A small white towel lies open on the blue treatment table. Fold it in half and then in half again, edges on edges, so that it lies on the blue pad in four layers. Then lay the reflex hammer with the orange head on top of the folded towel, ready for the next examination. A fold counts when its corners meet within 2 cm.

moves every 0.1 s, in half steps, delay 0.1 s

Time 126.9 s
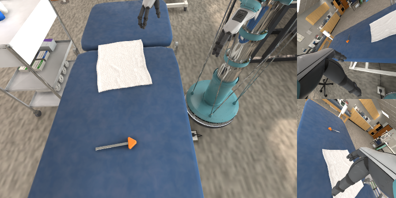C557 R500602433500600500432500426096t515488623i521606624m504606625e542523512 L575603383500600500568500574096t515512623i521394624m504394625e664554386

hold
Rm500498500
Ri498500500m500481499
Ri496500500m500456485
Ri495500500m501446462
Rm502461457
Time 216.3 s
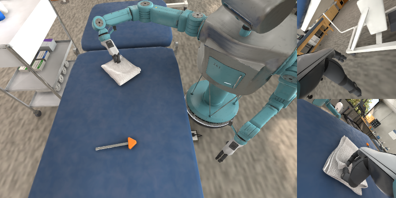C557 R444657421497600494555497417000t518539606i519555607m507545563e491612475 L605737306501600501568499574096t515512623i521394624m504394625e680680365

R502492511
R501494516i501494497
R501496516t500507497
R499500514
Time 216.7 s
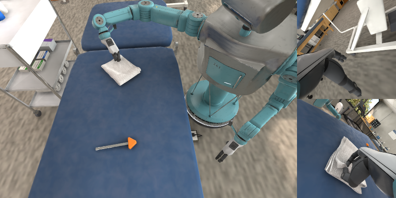C557 R445656423497600494555497417000t518539606i519555607m507545563e492612476 L605737306501600501568499574096t515512623i521394624m504394625e680680365

R500502508
hold
Rt500502498i500498498m500499503
Rt500494501i499505500m500498507
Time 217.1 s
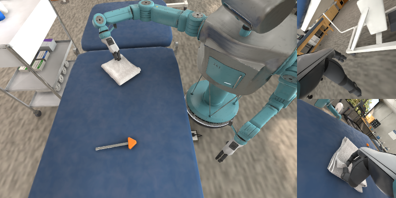C557 R445656425497600494555497417000t518539606i519555607m507545563e492612477 L605737306501600501568499574096t515512623i521394624m504394625e680680365

Rt499490500i498510500m500499507
Rt499489501i498510501m500500506
Rt500493500m500500506
Rt500498500i500502500
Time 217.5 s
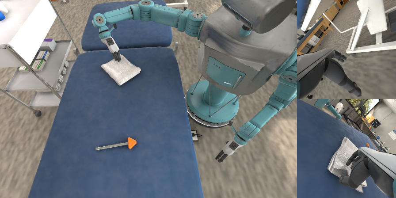C557 R445656425497600494555497417011t517529606i517565608m507543571e492612477 L605737306501600501568499574096t515512623i521394624m504394625e680680365

hold
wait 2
R498500502
R495500507
R494500511502502502500
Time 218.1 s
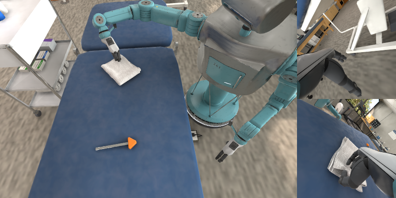C557 R444656425497600494555497417012t517528606i518566607m507543575e492612477 L605737306501600501568499574096t515512623i521394624m504394625e680680365

R491498515501506504500
R488498518501506506500
R486498522503506505500
R486498522503506505500
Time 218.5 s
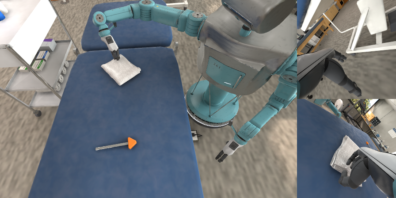C557 R442656429494600495552499415012t517528606i518566607m507543575e493612478 L605737306501600501568499574096t515512623i521394624m504394625e680680365

R486498520501506504500
R488494518501506504500
R491480513
R495464503
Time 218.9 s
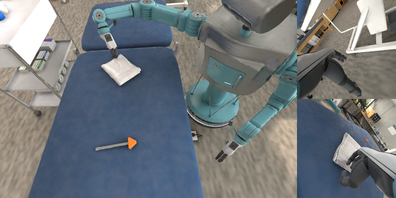C557 R439655433491600497549502413012t517528606i518566607m507543575e493612479 L605737306501600501568499574096t515512623i521394624m504394625e680680365

R497456481
R499456461
R502462447
R502472445
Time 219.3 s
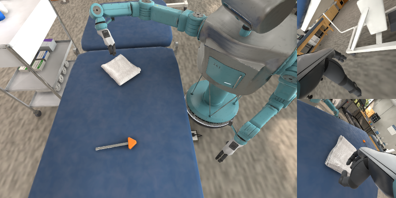C557 R439646428491600497549502413012t517528606i518566607m507543575e492610476 L605737306501600501568499574096t515512623i521394624m504394625e680680365

R502484458
R501492474
R500498488
hold
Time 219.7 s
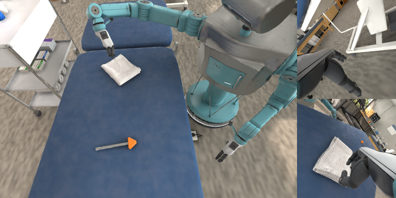C557 R439643420491600497549502413012t517528606i518566607m507543575e490609472 L605737306501600501568499574096t515512623i521394624m504394625e680680365

R500500500
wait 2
R503496482499502504500t500497500i500502500
R507492463498504508500
R511488443496506509500
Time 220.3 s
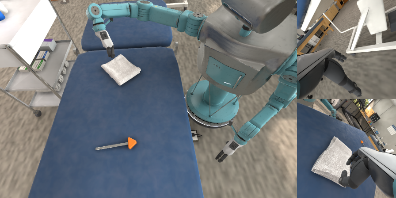C557 R440642419490599497548502412013t517527606i518567607m507543575e489609472 L605737306501600501568499574096t515512623i521394624m504394625e680680365

R514488429496506511500
R519488412496508511500
R521490402496508511500e492490480
R520492398496508511500
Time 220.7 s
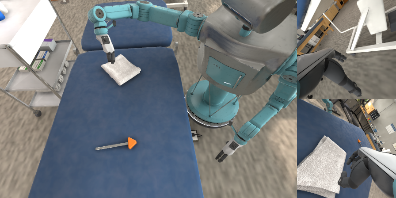C557 R442640404482598496544504410015t517525606i518568607m507543575e489609470 L605737306501600501568499574096t515512623i521394624m504394625e680680365

R520494398496508511500
R522498398496506511500
R520498398496506511500
R520500398496506511500
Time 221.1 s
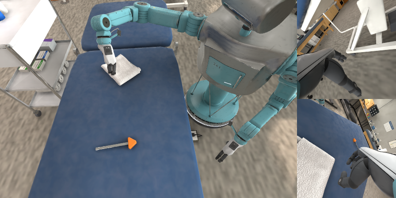C557 R446639382474596495538505408015t517525606i518568607m507543575e486607462 L605737306501600501568499574096t515512623i521394624m504394625e680680365

R520500398496506511500e487486440
R522502398496506511500
R522500398494508511500
R520504398496508511500
